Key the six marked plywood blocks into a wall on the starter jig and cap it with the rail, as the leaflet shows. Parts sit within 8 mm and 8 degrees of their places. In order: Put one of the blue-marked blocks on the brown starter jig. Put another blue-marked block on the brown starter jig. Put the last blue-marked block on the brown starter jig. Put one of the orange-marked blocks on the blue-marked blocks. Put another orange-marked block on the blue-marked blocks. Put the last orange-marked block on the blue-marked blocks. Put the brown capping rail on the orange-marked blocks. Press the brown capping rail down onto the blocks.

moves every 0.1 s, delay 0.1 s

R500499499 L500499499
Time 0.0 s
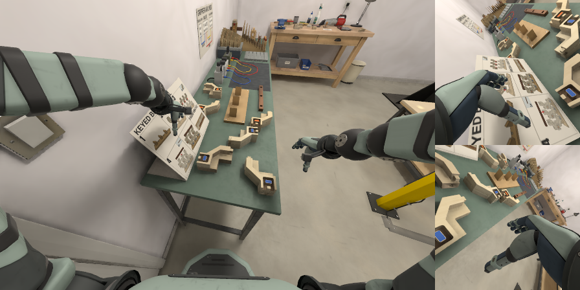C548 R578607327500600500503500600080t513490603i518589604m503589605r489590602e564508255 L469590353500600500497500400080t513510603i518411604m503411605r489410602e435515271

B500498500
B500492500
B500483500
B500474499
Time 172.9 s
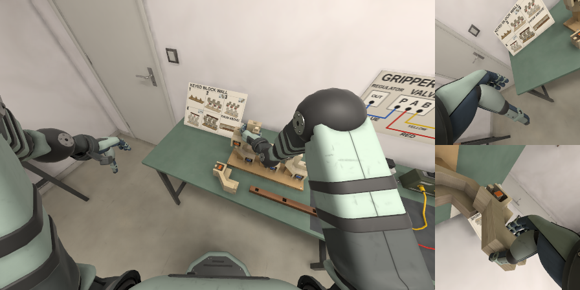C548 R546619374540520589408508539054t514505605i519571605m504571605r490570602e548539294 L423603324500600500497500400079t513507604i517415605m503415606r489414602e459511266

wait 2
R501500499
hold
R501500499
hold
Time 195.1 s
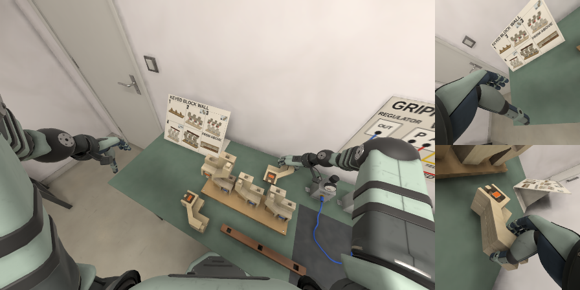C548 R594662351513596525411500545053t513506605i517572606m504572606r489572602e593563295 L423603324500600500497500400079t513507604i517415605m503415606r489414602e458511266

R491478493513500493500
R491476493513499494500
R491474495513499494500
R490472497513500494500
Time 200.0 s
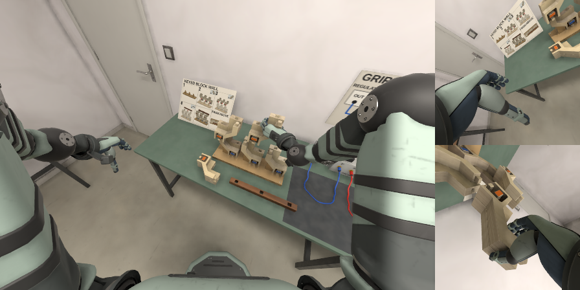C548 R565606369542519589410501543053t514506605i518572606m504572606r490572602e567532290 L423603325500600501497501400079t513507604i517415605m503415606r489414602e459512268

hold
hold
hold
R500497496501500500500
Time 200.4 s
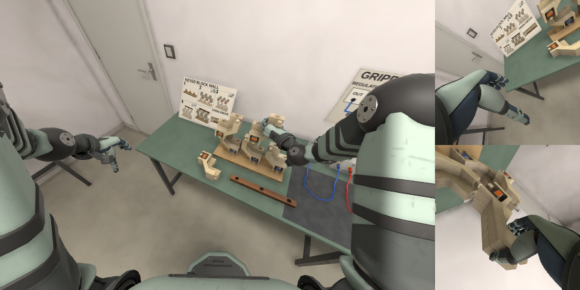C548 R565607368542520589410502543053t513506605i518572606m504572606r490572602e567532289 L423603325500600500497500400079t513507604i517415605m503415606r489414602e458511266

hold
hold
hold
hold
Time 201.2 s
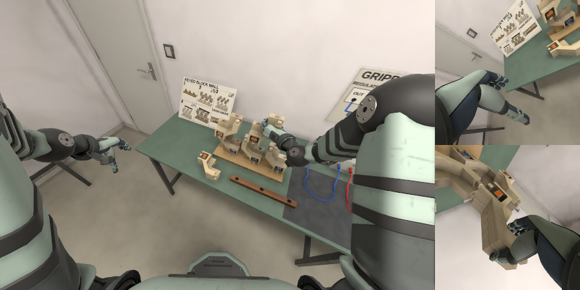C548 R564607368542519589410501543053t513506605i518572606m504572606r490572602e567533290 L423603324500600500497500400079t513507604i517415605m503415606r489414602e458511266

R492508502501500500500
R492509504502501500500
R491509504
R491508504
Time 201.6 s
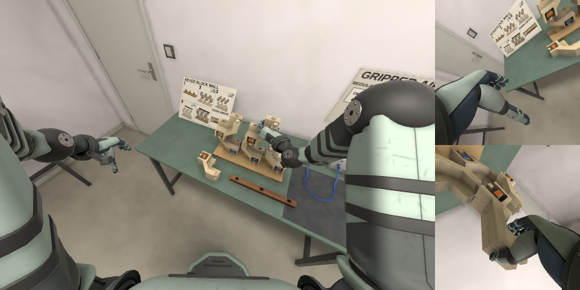C548 R561611370543517589410501543053t513506605i518572606m504572606r490572602e565537293 L423603324500600500497500400079t513507604i517415605m503415606r489414602e459511266

R490507505
R489505505501500500500
R490503504
R492502503
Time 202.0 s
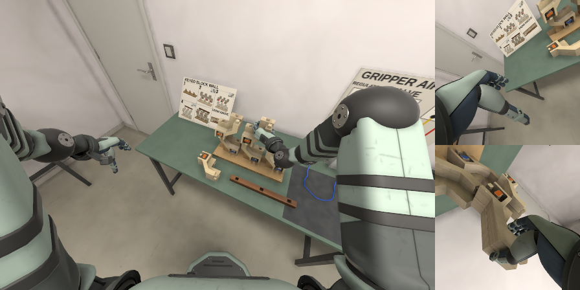C548 R557614372543516589410501543053t513506605i518572606m504572606r490572602e563539295 L423603324500600500497500400079t513507604i517415605m503415606r489414602e459511266

R494500501
R496499500
hold
hold
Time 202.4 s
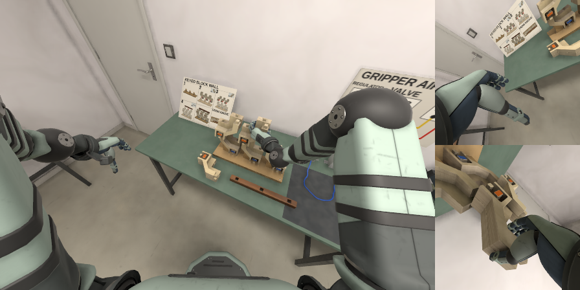C548 R555615374543516589410501543053t513506605i518572606m504572606r490572602e563540295 L423603324500600500497500400079t513507604i517415605m503415606r489414602e459511266

R500499498
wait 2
R500499499
R500499500
R500500501501499500500
R500500501
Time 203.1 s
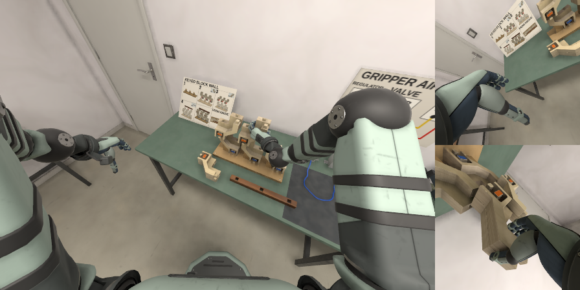C548 R555615374543516589410501543053t513506605i518572606m504572606r490572602e563540296 L423603324500600500497500400079t513507604i517415605m503415606r489414602e459511266

hold
hold
hold
hold
hold
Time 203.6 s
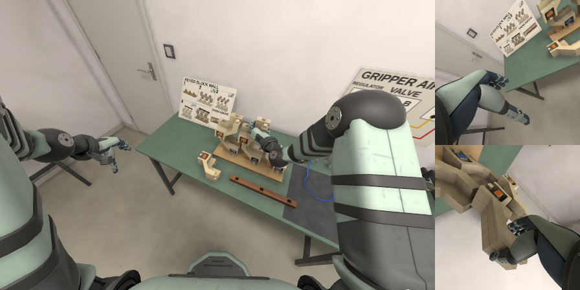C548 R555616375542515589410501543053t513506605i518572606m504572606r490572602e563541296 L423603324500600500497500400079t513507604i517415605m503415606r489414602e459511266

hold
R500499499
R500500499
R501500499
R501500499
R501500499
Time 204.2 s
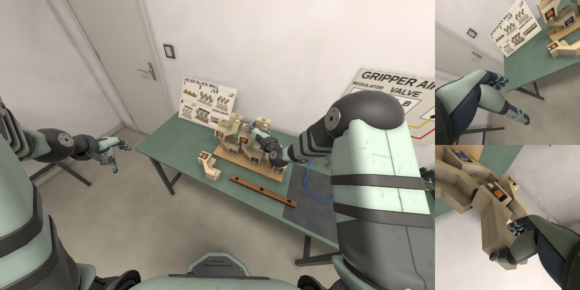C548 R555616375542516589410501543053t513506605i518572606m504572606r490572602e563541296 L423603324500600500497500400079t513507604i517415605m503415606r489414602e459511266

R500500498
R500500498
R500501498
R500501498
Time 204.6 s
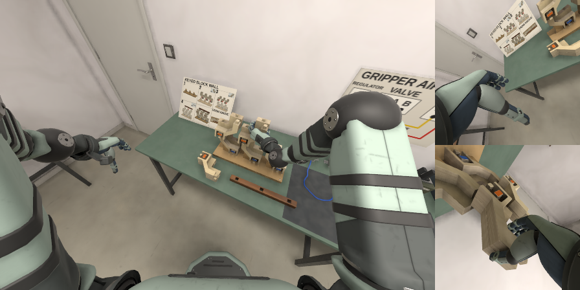C548 R555617375542515589410501543053t513506605i518572606m504572606r490572602e563542297 L423603324500600500497500400079t513507604i517415605m503415606r489414602e459511266

R500501498
R500501498
hold
R500500498
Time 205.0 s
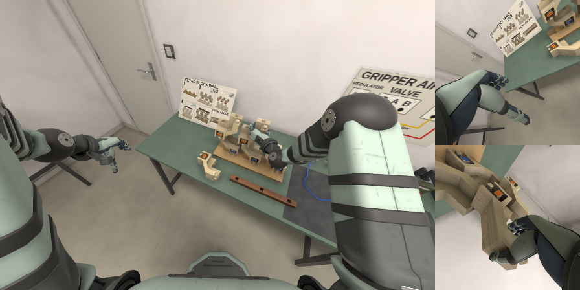C548 R555618375542515589410501543053t513506605i518572606m504572606r490572602e562543297 L423603324500600500497500400079t513507604i517415605m503415606r489414602e459511266

R500500498
R500501498
hold
R500500499i500481498m499480494r499495500
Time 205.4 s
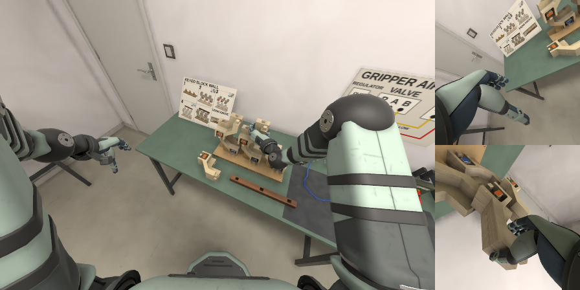C548 R555619374542516589410501543053t513506605i518572606m504572606r490572602e562543297 L423603324500600500497500400079t513507604i517415605m503415606r489414602e459511266

R500500499
hold
R500500498
R500500498
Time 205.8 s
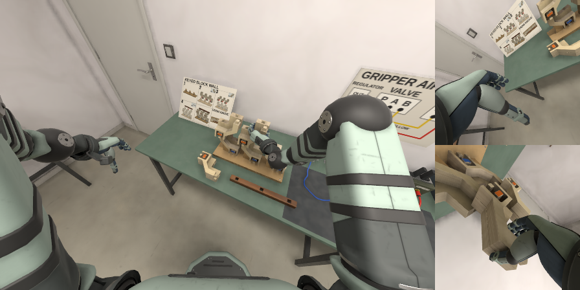C548 R555619375542516589410501543053t513506605i518572606m503571605r489572603e562544298 L423603324500600500497500400079t513507604i517415605m503415606r489414602e459511266

R500500498
R500500498
R500501498
hold
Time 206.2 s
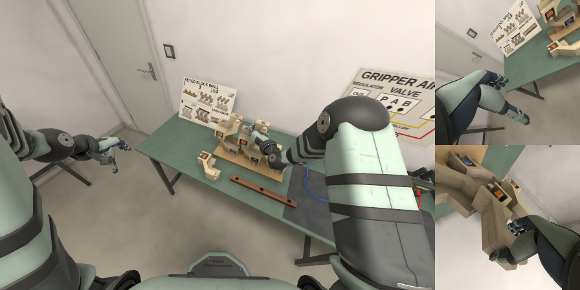C548 R555620374542515589410501543053t513506605i518572606m503571605r489572603e562545298 L423603324500600500497500400079t513507604i517415605m503415606r489414602e459511266

R500500498
hold
R500500499
R500500499
R500501499
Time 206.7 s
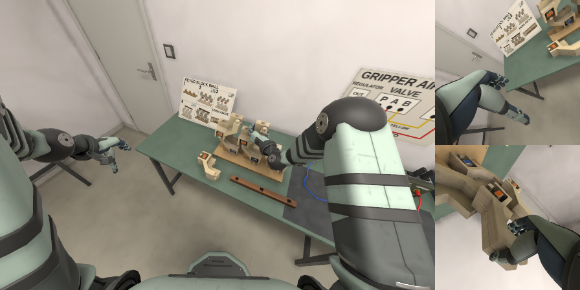C548 R555620375542515589410501543053t513505605i518572606m503571605r489572603e562545298 L423603324500600500497500400079t513507604i517415605m503415606r489414602e459511266

hold
R500502499
hold
hold
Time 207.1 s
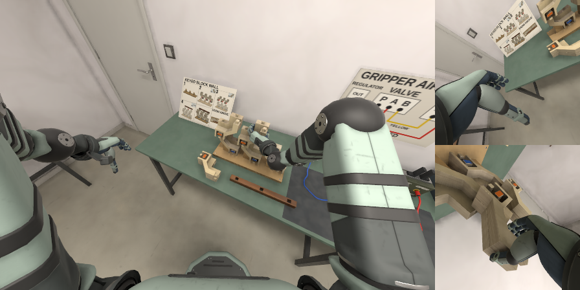C548 R555621375542515589410500543053t512505605i518571606m502571605r489572603e562546299 L423603324500600500497500400079t513507604i517415605m503415606r489414602e459511267

hold
hold
Rt501541489i500482498m502481495r501495499
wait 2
R500501498t500532494i500487499m501485497r501496500
R501501498t500511500i500495500m500495499r500499500
R501500498t500499500i500501500m499500500r499500500
R502499498m500501500r500501500
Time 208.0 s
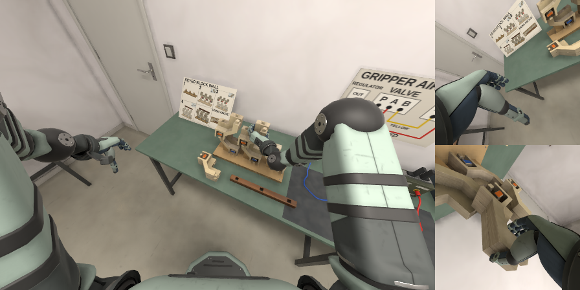C548 R555621375542515589410500543056t512503604i517572606m503571605r489572602e562546299 L423603324500600500497500400079t513507604i517415605m503415606r489414602e459511266

Ri500501500m500501500
R502498498t500501500i500501500m500501500r500502500
R501498497t500498500i500503501m500503500r500504500
R501498497t500494499i500509500m500507500r500507500
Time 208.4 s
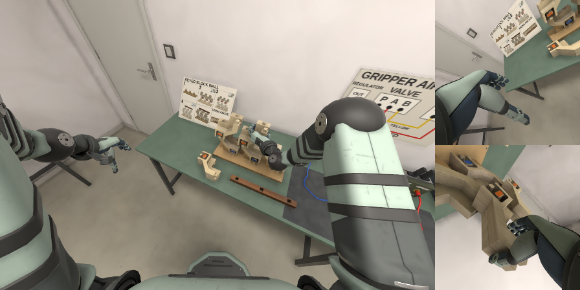C548 R555620374542515589410501543059t513502604i517574607m503573605r489574602e562545298 L423603324500600500497500400079t513507604i517415605m503415606r489414602e459511266

R501499497t500490499i500511499m501509500r500509500
R501499496t500488499i500511498m501510500r500510500
R501499495t500493499m500508500e503501500
R501499495t500499500i500504499r501504500
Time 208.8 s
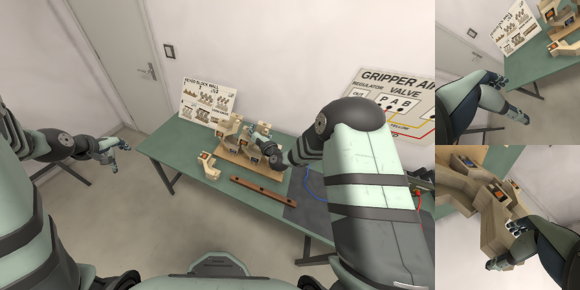C548 R556620373542515589410501543080t513490603i517586605m503585605r489585602e562545298 L423603324500600500497500400079t513507604i517415605m503415606r489414602e459511266

R500500494t500502501m500502500
R500499494t500502501
R500499496
Ri500499501
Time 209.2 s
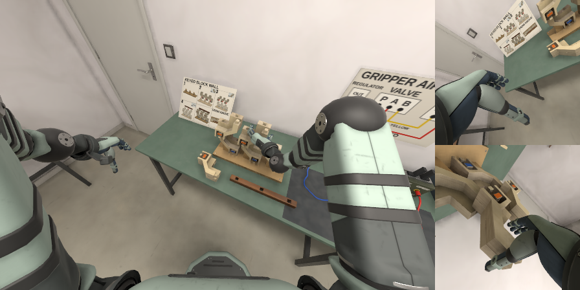C548 R556620372542516589410501543080t513492604i518589604m503586605r490587602e561545298 L423603324500600500497500400079t513507604i517415605m503415606r489414602e459511266

hold
Ri500497501
R500499497t500501500m500499500r500499500
R498497493499500501500i500499500
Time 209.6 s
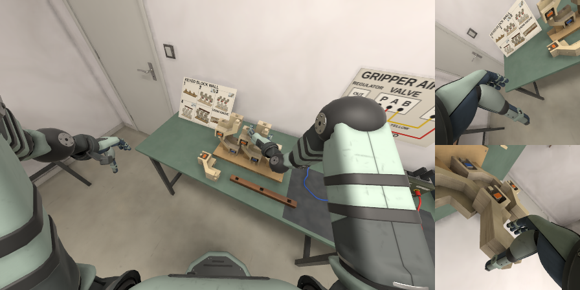C548 R555620371542516589410501543080t513492604i517585606m503586605r490586602e561545298 L423603324500600500497500400079t513507604i517415605m503415606r489414602e459511266

R495493487497500501500
R492488479495500502500
R490484473494500504500
R490481471490500506500
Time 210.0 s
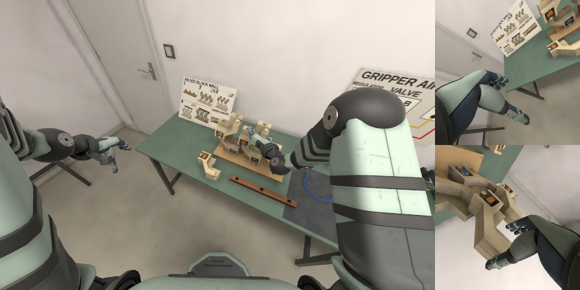C548 R552616364542523588410500543078t513493604i517581607m503586605r490586602e561536293 L423603324500600500497500400079t513507604i517415605m503415606r489414602e459511266

R490479472487500507500
R491479475486500508500
R493483479486502508500
R495489484487505510500
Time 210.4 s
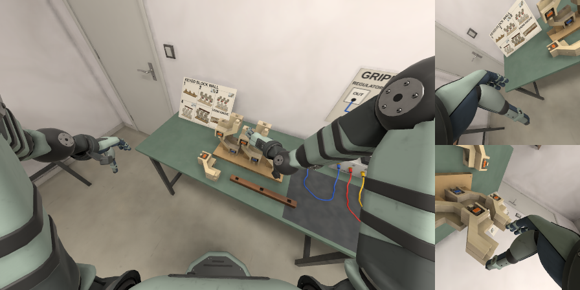C548 R548609354539543581410498543078t513493604i517581607m503586605r490586602e561521279 L423603324500600500497500400079t513507604i517415605m503415606r489414602e459511266

R494496487489508511500
R494502489492510511500
R495504491493512511500
R495506492494512511500
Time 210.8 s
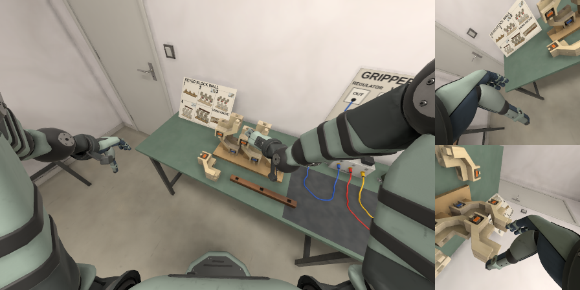C548 R546609349541560569418491556078t513493604i517581607m503586605r490586602e554516273 L423603324500600500497500400079t513507604i517415605m503415606r489414602e459511266

R495507493495513511500
R495509494496513510500e479504503
R495510495497513510500e486506506
R495511496497513510500e493507509
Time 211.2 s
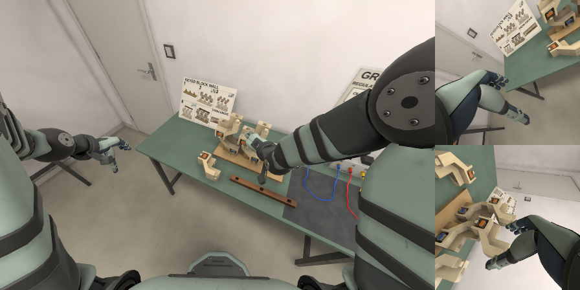C548 R544613346543570557431484571078t513493604i517581607m503586605r490586602e547518274 L423603324500600500497500400079t513507604i517415605m503415606r489414602e459511267

R495512496496514511500e496508510
R496512496496514511500e497509511
R496511497497514510500
R496512497497514510500e490510510
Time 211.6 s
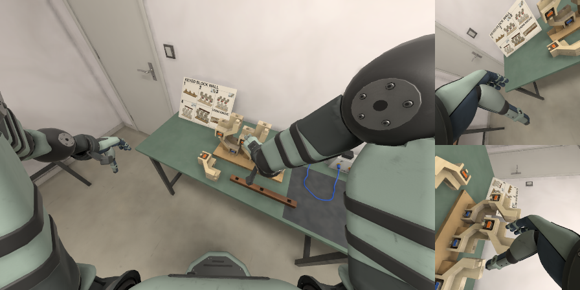C548 R542619345541579545450478584078t513493604i517581607m503586605r490586602e544521277 L423603324500600500497500400079t513507604i517415605m503415606r489414602e459511266

R494513497496513510500e497511513
R495514499496513510500e503512515
R496515499497513510500
R497515500497513510500
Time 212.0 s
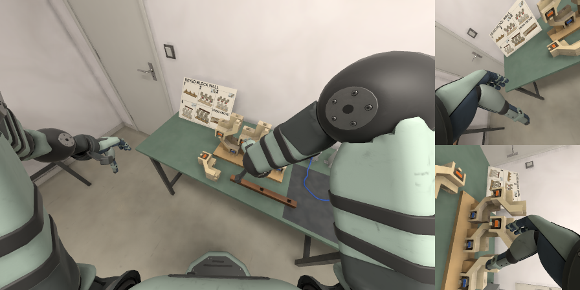C548 R539625344537587533471477593078t513493604i517581607m503586605r490586602e543525282 L423603324500600500497500400079t513507604i517415605m503415606r489414602e459511266

R496516501497513510500
R495517502496514509500
R494518504496514509500
R494518505497513510500
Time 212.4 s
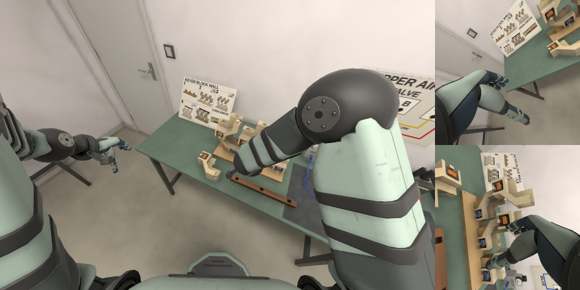C548 R537633345530593521493480598078t513493604i517581607m503586605r490586602e541531287 L423603324500600500497500400079t513507604i517415605m503415606r489414602e459511266

R495519506497513510500
R495521507497513510500
R494523508496513510500
R494522508496513510500
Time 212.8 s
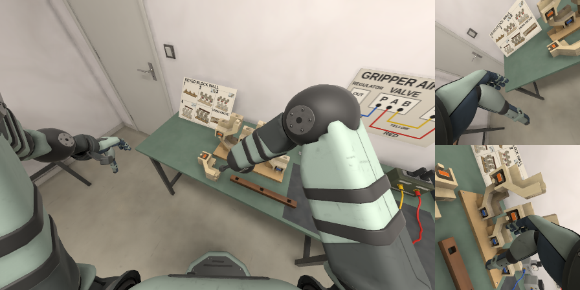C548 R534642348518598512515485598078t513493604i517581607m503586605r490586602e541539293 L423603324500600500497500400079t513507604i517415605m503415606r489414602e459511266

R495520508497513510500
R495522507497513510500
R496523507497513510500
R496520506497512509500
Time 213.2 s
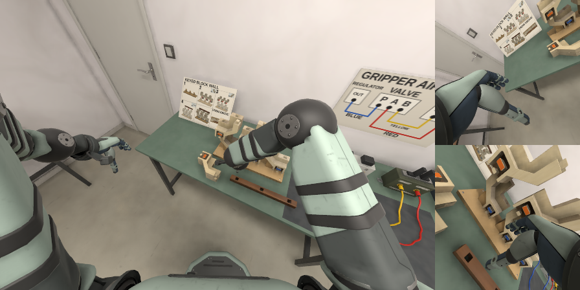C548 R531652352506600504535494593078t513493604i517581607m503586605r490586602e542548298 L423603324500600500497500400079t513507604i517415605m503415606r489414602e459511266

R496517504498510507500
R497511502499507505500
R498507501499504504500
hold
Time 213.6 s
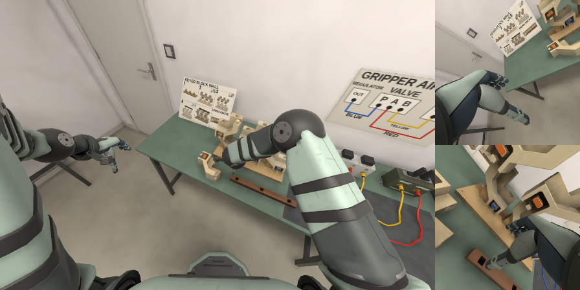C548 R529657353497600502546500589078t513493604i517581607m503586605r490586602e543553301 L423603324500600500497500400079t513507604i517415605m503415606r489414602e459511266

hold
R500499499500500500500
hold
hold
